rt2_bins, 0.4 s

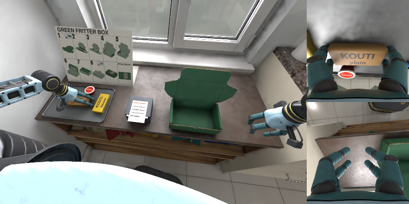R 409 -313 872, 9 1 -100, -10 99 0, 34, tips 18 -25 131, 19 25 131, -19 25 131, -19 -25 131. L 362 524 758, 22 5 -97, -25 97 0, 112, tips 18 73 128, 19 -73 127, -19 -70 129, -19 70 128. Base. Head 17 56. Camera 120 21 1320, 53 16 -83, 29 -96 0

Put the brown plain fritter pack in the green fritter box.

0 128 128 128 128 128 128 178 128 128 128 128 128 128 128 128 128 128 128 128 127 128 136 128 128 128 6 128 123 130 128 134 130 128 134 130 128 121 130 128 128 128 128 128
